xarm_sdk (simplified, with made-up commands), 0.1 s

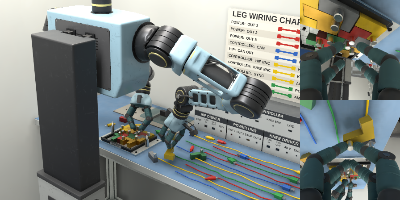R 271 -104 71, 2 37 -93, -100 4 0, 6, tips 19 -11 130, 19 12 131, -19 4 130, -19 -7 130. L 303 73 67, -43 -18 -88, 42 -91 -2, 20, tips 18 18 130, 19 -18 131, -19 -17 131, -19 17 131. Base. Camera -854 -944 787, 72 59 -37, 64 -77 1
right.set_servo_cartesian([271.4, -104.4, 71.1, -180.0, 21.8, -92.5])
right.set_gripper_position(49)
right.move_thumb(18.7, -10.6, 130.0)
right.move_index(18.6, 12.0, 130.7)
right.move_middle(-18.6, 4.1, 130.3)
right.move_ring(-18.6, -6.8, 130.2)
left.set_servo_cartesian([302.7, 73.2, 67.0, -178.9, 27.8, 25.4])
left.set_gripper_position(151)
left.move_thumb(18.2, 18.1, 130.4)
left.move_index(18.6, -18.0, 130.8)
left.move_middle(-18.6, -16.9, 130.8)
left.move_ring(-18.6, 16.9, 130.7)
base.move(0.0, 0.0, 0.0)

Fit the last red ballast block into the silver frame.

right.set_servo_cartesian([256.6, -57.1, 95.2, -181.0, 20.6, -77.6])
right.set_gripper_position(0)
right.move_thumb(18.7, 1.9, 124.0)
right.move_index(18.6, -10.6, 119.2)
right.move_middle(-18.6, -16.5, 117.8)
right.move_ring(-18.6, 13.7, 118.7)
left.set_servo_cartesian([320.3, 96.8, 72.7, -178.8, 23.9, 45.5])
left.move_thumb(18.2, 17.8, 130.4)
left.move_index(18.6, -18.2, 130.8)
left.move_middle(-18.6, -18.1, 131.4)
left.move_ring(-18.6, 17.0, 130.4)
base.move(-0.1, 0.0, 0.0)
